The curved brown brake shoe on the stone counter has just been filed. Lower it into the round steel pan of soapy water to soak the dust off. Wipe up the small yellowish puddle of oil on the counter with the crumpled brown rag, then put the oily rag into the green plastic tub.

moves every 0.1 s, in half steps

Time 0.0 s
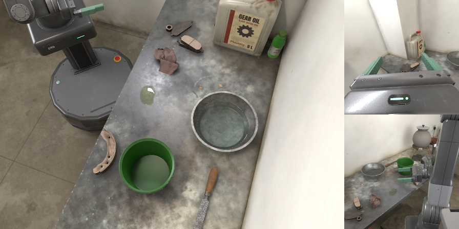C565 R434664439590510542541512410110e376570446

hold
R502500498
R506504490498504502500
R515510474497510505500
R523518456497516507500
R531524438496522509500
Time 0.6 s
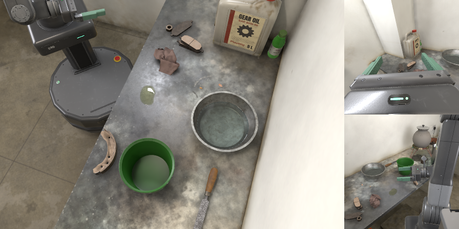C565 R437666433592513536535512407110e377570445

R536530420496528511500
R540536403495534515500
R542542384496540517500
R541544370498546519500
R536546357500552520500
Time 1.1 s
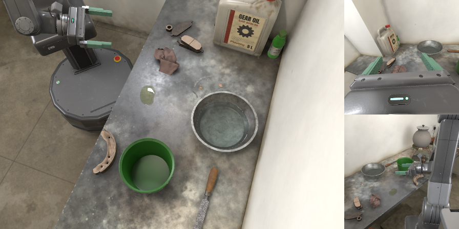C565 R447676406596527505502511401110e380573436

R528550350503556522500
R518552349505560521500
R508554351507562523500
R497556357511564522500
R485560368515566521500
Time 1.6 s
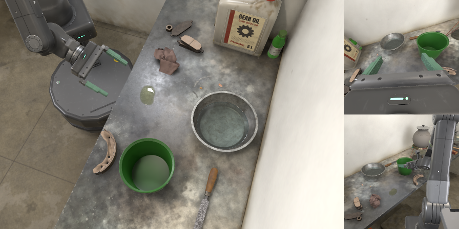C565 R452691367579546460449512415110e387578425

R476562382519566520500
R472562402521564520500
R468560421523562520500
R467558442525558519500
R467556460526554517500
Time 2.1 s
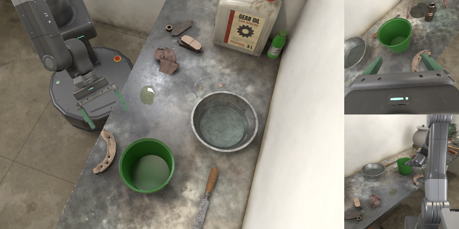C565 R445708342539568437410512458110e395585415

R470552478526550517500
R474546492526546515500
R480542502523540513500
R484536510521534512500
R487530513521528510500
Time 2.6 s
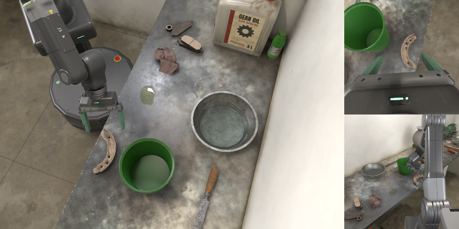C565 R439720340505584446400505499110e402591408

R493522514516522507500
R495516513511516506500
R496508511509510502500
R497504507504506501500
hold
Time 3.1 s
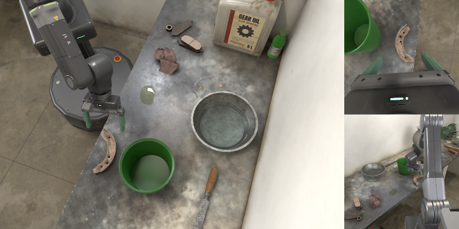C565 R437724342495589455401500513110e404594406

hold
hold
hold
hold
R498498502
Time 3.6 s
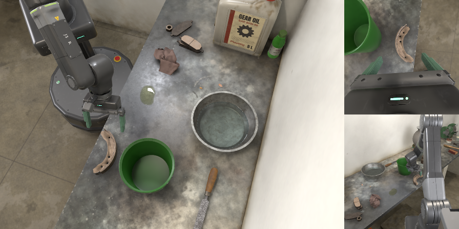C565 R437724342494589455401500513110e405594406

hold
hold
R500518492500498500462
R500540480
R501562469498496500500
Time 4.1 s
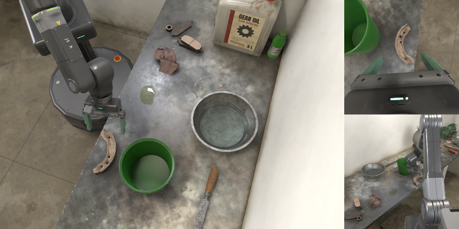C565 R437728340495589455401500512110e406597403

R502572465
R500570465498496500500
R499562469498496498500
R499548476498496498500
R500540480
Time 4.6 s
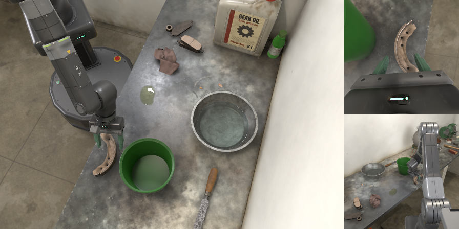C565 R438746331496589454400500508072e409611391

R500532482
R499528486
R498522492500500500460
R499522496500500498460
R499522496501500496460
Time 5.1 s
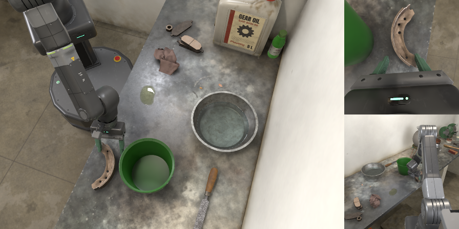C565 R438749329494588453400498509072e411615389

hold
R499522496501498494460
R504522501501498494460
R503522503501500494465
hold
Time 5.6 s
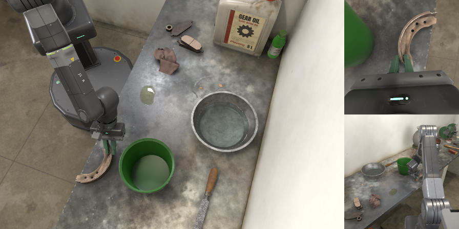C565 R438749328495588452400498507011e411615388

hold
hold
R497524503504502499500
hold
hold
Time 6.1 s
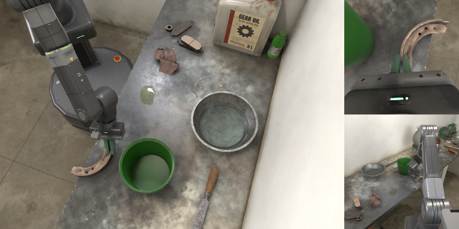C565 R438749328497587452400500507007e410615388

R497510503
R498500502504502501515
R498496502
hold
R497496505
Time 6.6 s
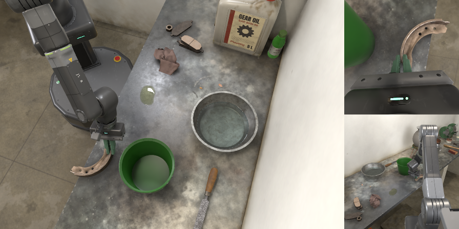C565 R438749328496588453400500508007e410614389

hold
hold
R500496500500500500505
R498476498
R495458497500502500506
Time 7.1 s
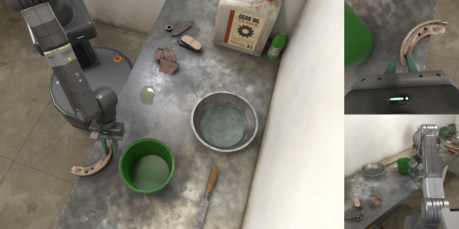C565 R438747328496588453400500508027e409613389

R492456493500512500500
R490470490500524500506
R487480487500532500500
R484484485500534500506
R484484485498536500500
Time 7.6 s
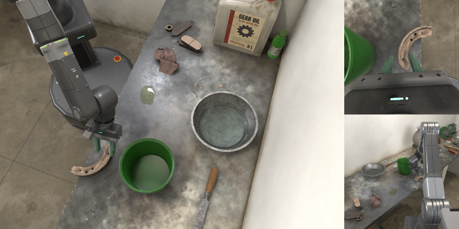C565 R435739325486589456404500529045e408610391

R484486483498538500506
R484486483500538500500
R482486484500538500506
R482486484500536500500
R484486483500536500507
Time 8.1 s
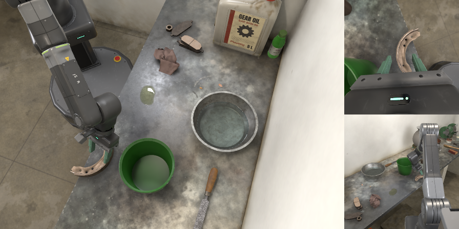C565 R430736320472588462420500560057e409612390

R484486483500538500500
R484486485500538500505
R484488485500536500500
R485488487500532500503
R487490489500524500500
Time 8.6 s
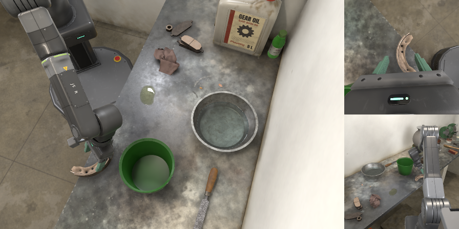C565 R427732315461588474444500583072e408616386

R492492493500518500500
hold
hold
hold
R496520499
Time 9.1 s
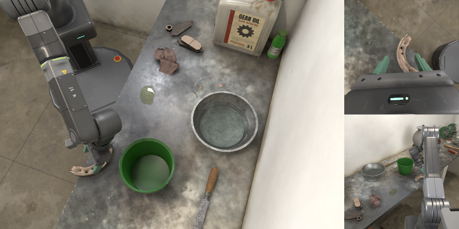C565 R426732314459589477451500587072e408618385

R493542495
R491556496
R491558496
R493552497
R496544499
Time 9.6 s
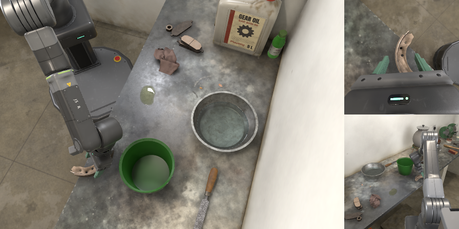C565 R424744313459588477451500587072e409626380

R496536501
R496530501
R498520500
R500506500
hold
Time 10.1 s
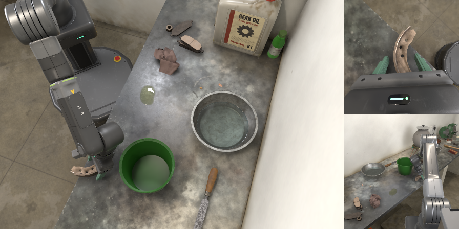C565 R423752313459588477451500587072e410631378

R500498502498500500460
R500498502500500500460
R498498502500500500460
R498498500500500500460
R500498500500500500460
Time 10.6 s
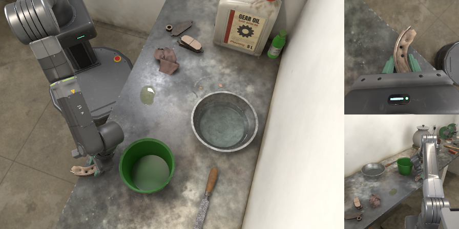C565 R423752313459588477451500587035e410631378

R500498502500500500490
R500498502500500500490
R498498502500500500490
hold
hold
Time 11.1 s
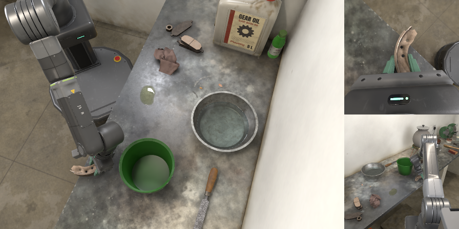C565 R423752313459588477451500587035e410631378

hold
R500498500
hold
hold
hold
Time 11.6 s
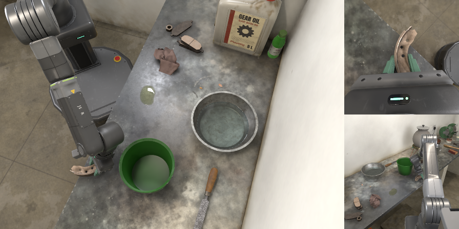C565 R423752313459588477451500587035e410631378

R497474507
R498446517500498500500
R499422533500488500500
R505414552500476500500
R521418565500470500500
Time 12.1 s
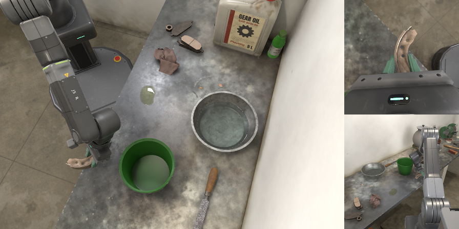C565 R423738319462588473443500582035e408617386

R539432573500468500500
R556450576500470502500
R568464577500472500500
R578474575500472500500
R580476572502472500500
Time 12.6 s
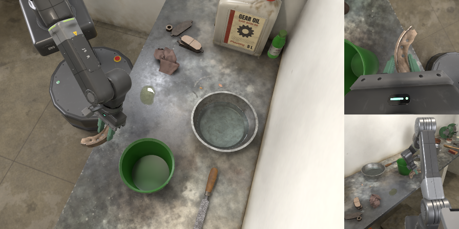C565 R439726339470588463423500563035e413602402

R583478570502472500500
R587482567500470500500
R593484559500468500500
R598486552500470500500
R602490543500470500500
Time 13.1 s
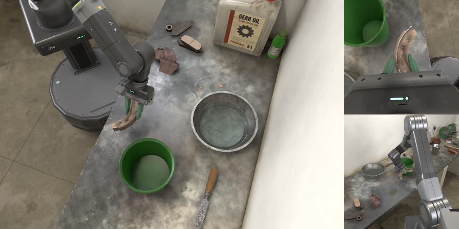C565 R460722354480588457409500542035e423598414

R604494534500470500500
R608496525502470498500
R610498516500470498500
R608500509500470500500
R609502502500472500500
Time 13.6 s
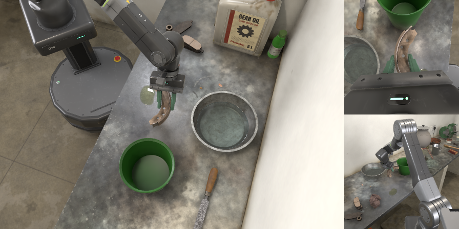C565 R492722361493588453401499513035e435605418

R610504496500472498500
R609504494500472498500
R609504494500472498500
R611504494500470498500
R612506496500470498500
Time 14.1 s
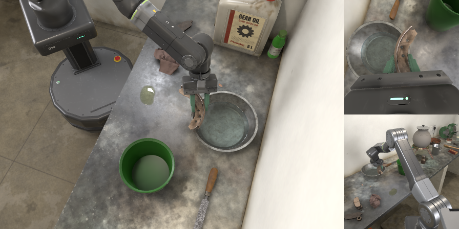C565 R522724360506588454401499487035e447619417

R609504494500472498500
R607504495500472498500
R601502494500474498500
R579502495500480498500
R554500496500486498500
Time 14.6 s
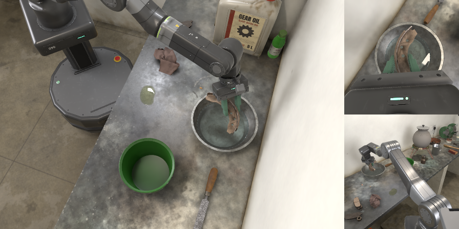C565 R550726359517589457407500464035e458640416

R526496498500492498500
hold
R498496500
hold
hold
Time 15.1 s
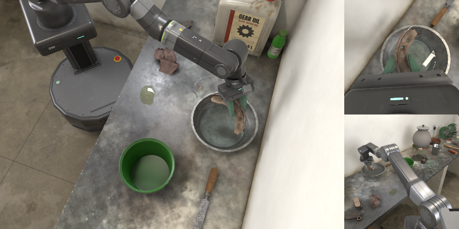C565 R553726358519588457408500460035e459645415

R498516500
R498538500
R498558500
R498562500
R498560502
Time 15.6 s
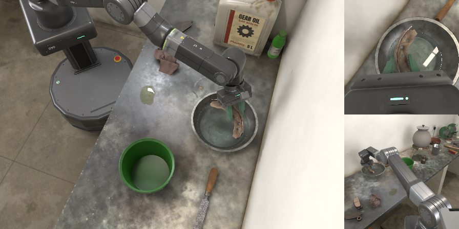C565 R554736358519588457408500461035e461652414

R498550502
R498540502
R496532501
R496524501
R498520500498500500516
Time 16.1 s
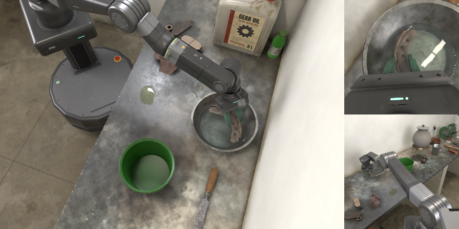C565 R554749358519588457408500461035e462660414

R498510500
hold
R496498501
hold
hold
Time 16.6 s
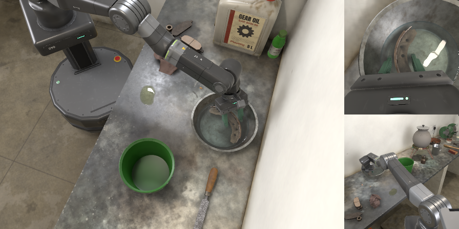C565 R554751358518588456408500461051e462661414

hold
R498472500
R495444503500500500504
R485418516502498500500
R474410530502496500510
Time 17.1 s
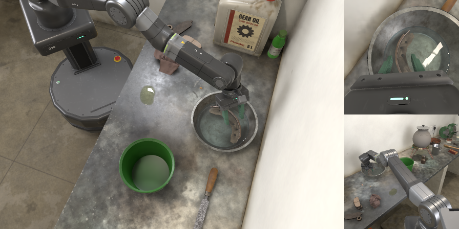C565 R553742360519588457408500460054e461652415

R459410546500496500500
R448424561500496502506
R438448571502496502500
R431468579502496502506
R426486584502496502500
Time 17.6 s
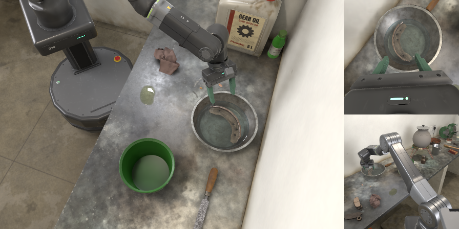C565 R539725376520589458410500456073e452621424

R426494584500496502506
R426500584500494502500
R427502586502494502505
R426502584
R426502584502496500506
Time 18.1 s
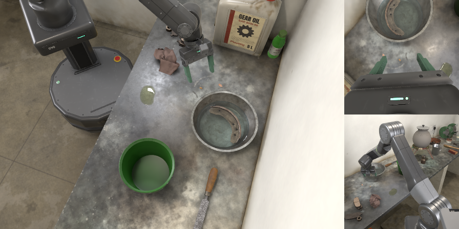C565 R522725396521589460412500453084e444604435

R426500584502496500500
R426500584502496502506
R428500584500496502500
R426502584500496502506
R427502586502496502500
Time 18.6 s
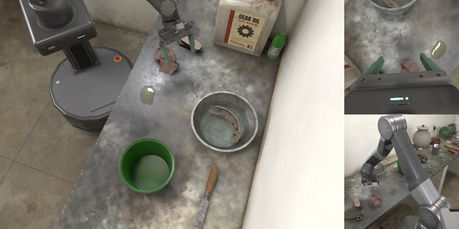C565 R501725420523589461414500449102e437593446

R426502584502494502505
R428502582
R433502576500496502503
R446500561
R461500544502498500500
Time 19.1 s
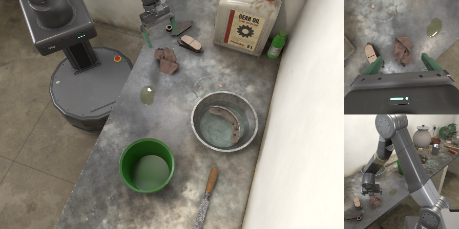C565 R483726441524590463416500446110e432587458

R479500523
hold
hold
hold
hold
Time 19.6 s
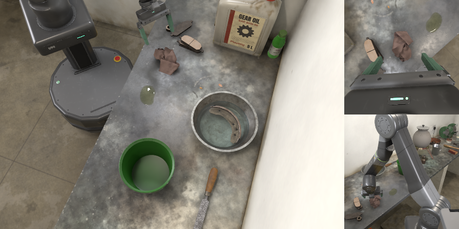C565 R481726444524590464416500445110e431586459

R506522489
R512546479
R518566471
R518572469
R516564472
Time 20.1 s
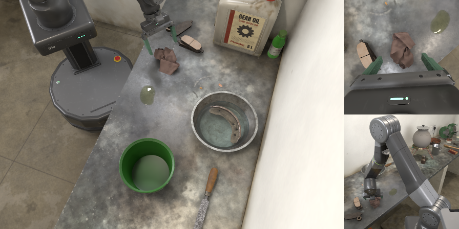C565 R484739438524590464416500445110e442596455

R511552477
R508542482
R507534486
R504520491
hold
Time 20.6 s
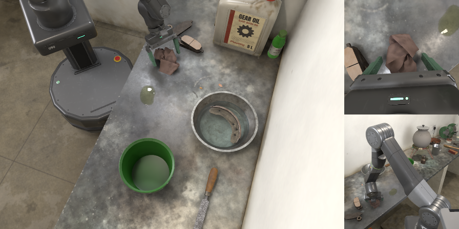C565 R487750434524590464416500445110e451605451

hold
R498496500500500500460
R498498500500500500460
R498498500500500500460
R498498500500500500460
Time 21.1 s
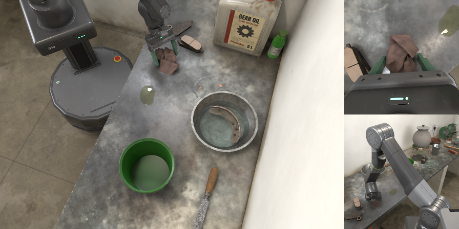C565 R487750433524590464416500445076e451605451

R498498500500500500460
R498498500500500500490
R498498500500500500490
R498498500500500500490
R498500500500500500490
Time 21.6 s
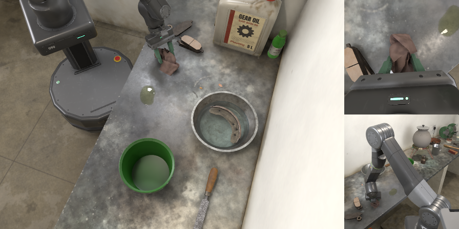C565 R487749433524590464416500445040e450605451

R498500500500500500490
R498498500500500500490
R498498500500500500490
R498498500500500500490
R500500500500500498490
